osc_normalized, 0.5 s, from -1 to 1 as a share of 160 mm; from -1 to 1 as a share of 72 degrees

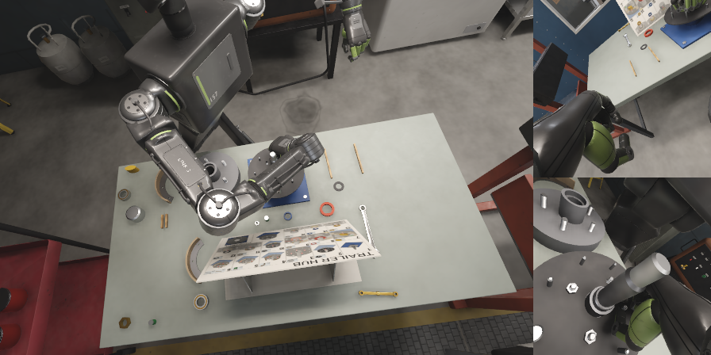R 308 -33 922, 0 -2 -100, -98 22 -1, 4, tips 18 33 106, 18 61 107, 7 43 72, -10 41 64, -21 40 58. L 318 402 1015, 1 1 -100, -76 65 0, 8, tips 18 -30 106, 18 -63 108, 7 -43 74, -10 -40 66, -22 -39 60. Base. Camera 580 -361 1761, -31 27 -91, 83 55 -11

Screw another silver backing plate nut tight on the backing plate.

[0.001, -0.006, -0.011, -0.002, -0.005, 0.702, 0.84, 0.000, 0.002, -0.006, 0.000, 0.000, 0.000, 0.000, 0.000, 0.013, 0.000, -0.001, 0.009, -0.001, 0.000, 0.008, 0.002, 0.007, -0.003, 0.000, 0.000, 0.000, 0.85, 0.000, 0.000, 0.000, 0.000, 0.000, 0.000, 0.000, 0.000, 0.000, 0.000, 0.000, 0.000, 0.000, 0.000, 0.000, 0.000, 0.000, 0.000]
